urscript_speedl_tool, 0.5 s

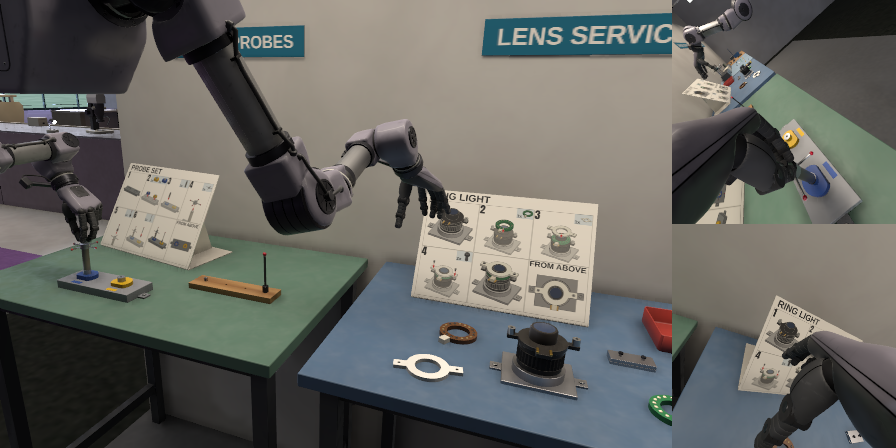R 189 279 1035, 0 100 7, 71 -5 70, 96, tips 15 -12 123, 26 105 124, 5 106 125, -16 106 122, -40 102 103. L -664 382 1153, 0 100 1, -89 0 45, 6, tips 16 -36 124, 21 -54 124, 5 -59 125, -12 -43 56, -28 -40 51. Base. Camera 1399, 1 28 96, 100 -2 0

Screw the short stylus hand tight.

speedl(in_tool([0.000, 0.000, 0.000, 0.00, 0.00, 0.00]), a=5) # right
rq_move(0) # right
set_thumb([0.000, 0.000, 0.000]) # right
set_index([0.000, 0.000, 0.000]) # right
set_middle([0.000, 0.000, 0.000]) # right
set_ring([0.000, 0.000, 0.000]) # right
set_little([0.000, 0.000, 0.000]) # right
speedl(in_tool([0.000, -0.002, 0.001, 0.00, 0.00, -1.04]), a=5) # left
rq_move(231) # left
set_thumb([0.001, 0.028, 0.009]) # left
set_index([0.000, -0.014, 0.004]) # left
set_middle([0.000, -0.018, 0.006]) # left
set_ring([0.000, 0.000, 0.000]) # left
set_little([0.000, 0.002, 0.000]) # left
set_base([0.000, 0.000, 0.000])
